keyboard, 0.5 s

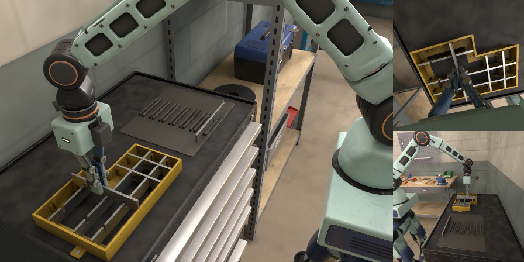R -215 550 542, 0 100 0, 46 0 89, 4. Base. Camera 604, -1 61 80, 100 1 0

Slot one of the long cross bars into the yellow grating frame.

> a1 f14 w1 x4
